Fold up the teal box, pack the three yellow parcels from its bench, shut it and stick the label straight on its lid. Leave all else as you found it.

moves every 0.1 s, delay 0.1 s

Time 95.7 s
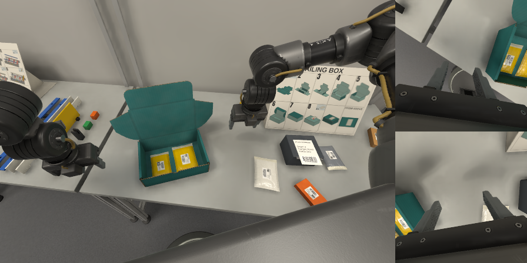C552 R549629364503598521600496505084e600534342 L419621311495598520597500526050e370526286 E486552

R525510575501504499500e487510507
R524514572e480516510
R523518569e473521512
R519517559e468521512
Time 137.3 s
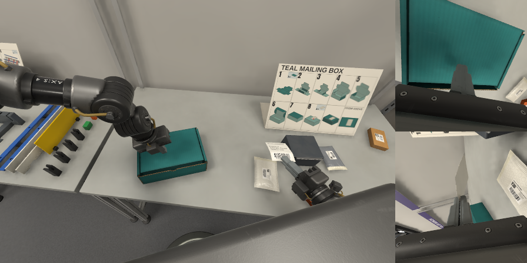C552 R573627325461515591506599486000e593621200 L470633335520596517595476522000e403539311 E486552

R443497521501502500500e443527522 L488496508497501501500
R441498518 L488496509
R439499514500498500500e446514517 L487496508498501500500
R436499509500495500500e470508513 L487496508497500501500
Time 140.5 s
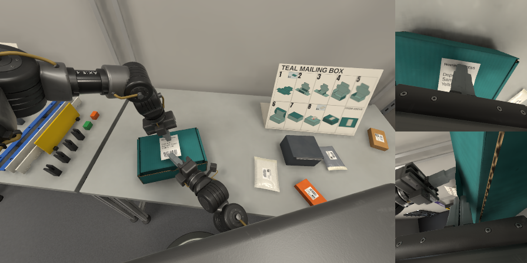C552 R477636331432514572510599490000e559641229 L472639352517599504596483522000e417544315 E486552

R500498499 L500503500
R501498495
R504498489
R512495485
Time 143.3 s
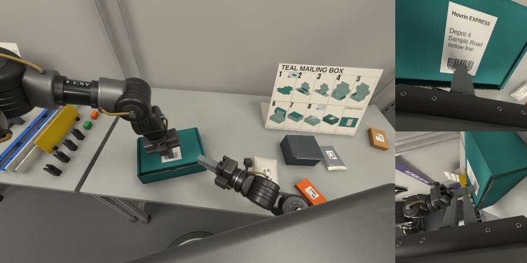C552 R503625322418514556511599492011e604635241 L477640332517598504596483522000e413543314 E486552

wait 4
R500500501
hold
hold
hold
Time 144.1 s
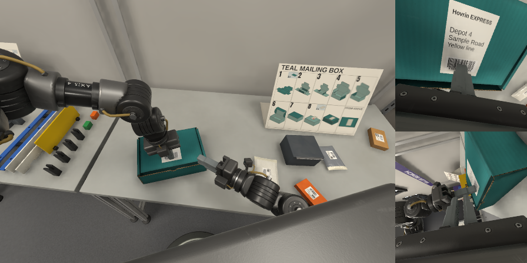C552 R503625322418514556511599492011e604635241 L477640332517598504596483522000e413544314 E486552

R506500502500499500540 L493487500500500500540
R513500504500497500500 L484472499500500500540
R519500505500496500500 L470465499500500500540e471470487
R522500505500495500500 L457469497500500500540e461471481
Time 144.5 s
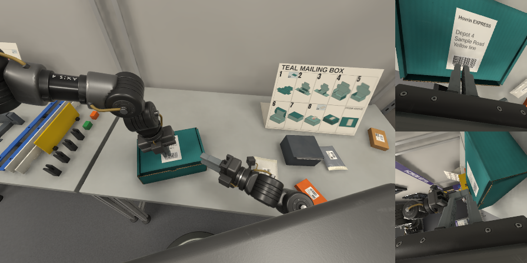C552 R507625323417514554512599492029e608633243 L473633331517598504596482522011e409540313 E486552

R522500505500495500500 L449472496499500500540
R522500506500495500500 L448475496499500500527
R520500505500495500500 L448475496
R518500505500496500500 L451476496
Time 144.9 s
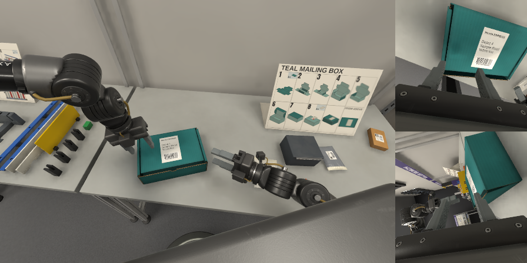C552 R516625325413514548512599493051e622625250 L452621330517598504596483522060e392530303 E486552

R514500504500497500500 L460480497
R510500503 L470486497
R506500501 L484493499
L494498500
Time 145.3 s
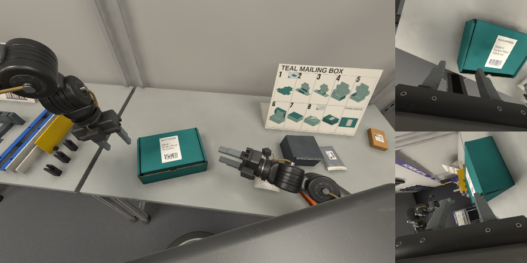C552 R522625327412514545512599494051e629619253 L436614328517598504596483522060e378525293 E486552

hold
R500500501
hold
hold
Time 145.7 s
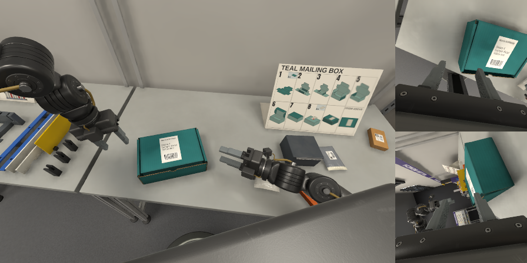C552 R522625327412514545512599494051e629619253 L435614328517599504596483522060e377524291 E486552

hold
hold
hold
hold
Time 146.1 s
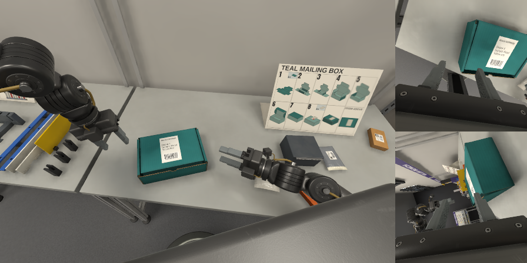C552 R522625327412514545512599494051e629619253 L435614328517599504596483522060e377524291 E486552

hold
hold
hold
hold
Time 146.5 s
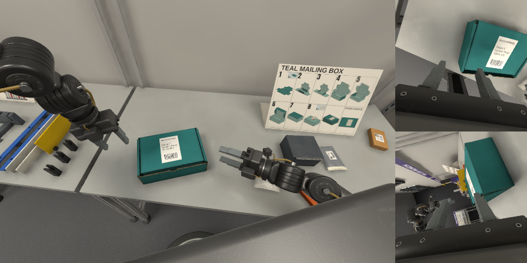C552 R522625327412514545512599494051e629619253 L435614328517599504596483522060e377524291 E486552

done
